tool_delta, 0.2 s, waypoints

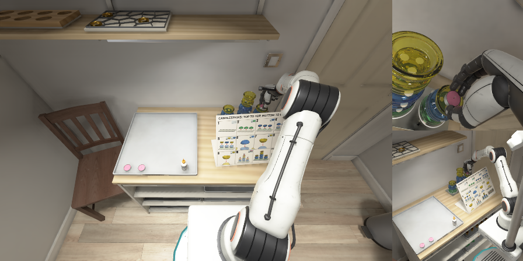R 438 683 775, 0 100 1, 18 -1 98, 31, tips 22 39 177, 34 92 178, 9 91 178, -14 60 83, -30 58 75. Base. Head 0 50. Camera 828, 0 77 64, 100 0 0

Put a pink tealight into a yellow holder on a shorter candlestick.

R500500500500500500502t500498500i500501500m500501500r500500500l501500500 B500500500
